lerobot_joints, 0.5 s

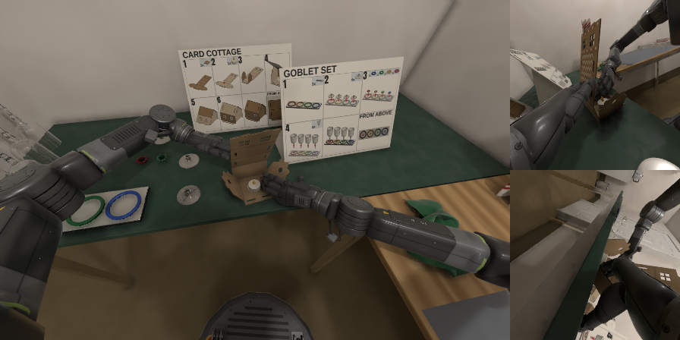R joints 61 54 -81 122 -2 -17 -13, 505 -64 14, 91 22 -34, -23 97 2, 96, tips 15 -13 123, 21 108 123, 4 106 125, -12 107 121, -28 105 102. L joints 82 40 -77 67 141 -80 -63, 513 132 51, -39 -38 -84, -9 92 -38, 28, tips 56 -104 74, 26 -142 99, 4 -153 102, -18 -144 98, -39 -121 88. Torso joints 176. Base. Head 3 40. Camera 162 5 473, 64 4 -77, 5 -100 -1
{"right_j1.pos": 61.4, "right_j2.pos": 54.1, "right_j3.pos": -80.5, "right_j4.pos": 121.6, "right_j5.pos": -1.7, "right_j6.pos": -17.1, "right_j7.pos": -12.7, "right_grip.pos": 100, "right_thumb_x.pos": 14.8, "right_thumb_y.pos": -12.5, "right_thumb_z.pos": 122.7, "right_index_x.pos": 21.2, "right_index_y.pos": 108.1, "right_index_z.pos": 123.2, "right_middle_x.pos": 4.2, "right_middle_y.pos": 106.1, "right_middle_z.pos": 125.0, "right_ring_x.pos": -12.2, "right_ring_y.pos": 107.0, "right_ring_z.pos": 121.5, "right_little_x.pos": -28.4, "right_little_y.pos": 104.6, "right_little_z.pos": 102.1, "left_j1.pos": 82.5, "left_j2.pos": 39.7, "left_j3.pos": -76.7, "left_j4.pos": 67.2, "left_j5.pos": 140.8, "left_j6.pos": -79.8, "left_j7.pos": -62.6, "left_grip.pos": 29, "left_thumb_x.pos": 55.5, "left_thumb_y.pos": -104.2, "left_thumb_z.pos": 74.2, "left_index_x.pos": 25.9, "left_index_y.pos": -141.7, "left_index_z.pos": 99.3, "left_middle_x.pos": 4.1, "left_middle_y.pos": -153.2, "left_middle_z.pos": 101.9, "left_ring_x.pos": -17.8, "left_ring_y.pos": -144.4, "left_ring_z.pos": 97.8, "left_little_x.pos": -39.5, "left_little_y.pos": -120.7, "left_little_z.pos": 88.1, "t1.pos": 176.5, "forward.pos": 0.0, "left.pos": 0.0, "turn_left.pos": 0.0, "pan.pos": 3.1, "tilt.pos": 40.1}

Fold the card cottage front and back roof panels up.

{"right_j1.pos": 62.0, "right_j2.pos": 53.9, "right_j3.pos": -81.4, "right_j4.pos": 121.4, "right_j5.pos": -1.5, "right_j6.pos": -18.2, "right_j7.pos": -13.3, "right_grip.pos": 100, "right_thumb_x.pos": 14.9, "right_thumb_y.pos": -12.0, "right_thumb_z.pos": 123.1, "right_index_x.pos": 27.8, "right_index_y.pos": 108.0, "right_index_z.pos": 122.2, "right_middle_x.pos": 4.1, "right_middle_y.pos": 106.3, "right_middle_z.pos": 125.0, "right_ring_x.pos": -12.0, "right_ring_y.pos": 106.9, "right_ring_z.pos": 121.1, "right_little_x.pos": -28.3, "right_little_y.pos": 104.8, "right_little_z.pos": 102.1, "left_j1.pos": 83.4, "left_j2.pos": 36.8, "left_j3.pos": -75.4, "left_j4.pos": 59.3, "left_j5.pos": 138.6, "left_j6.pos": -81.7, "left_j7.pos": -67.0, "left_grip.pos": 29, "left_thumb_x.pos": 55.6, "left_thumb_y.pos": -104.7, "left_thumb_z.pos": 74.4, "left_index_x.pos": 26.4, "left_index_y.pos": -142.5, "left_index_z.pos": 97.4, "left_middle_x.pos": 4.0, "left_middle_y.pos": -153.2, "left_middle_z.pos": 101.9, "left_ring_x.pos": -18.0, "left_ring_y.pos": -144.4, "left_ring_z.pos": 97.6, "left_little_x.pos": -39.4, "left_little_y.pos": -122.9, "left_little_z.pos": 85.1, "t1.pos": 176.2, "forward.pos": -0.1, "left.pos": 0.1, "turn_left.pos": 0.0, "pan.pos": 3.1, "tilt.pos": 40.1}
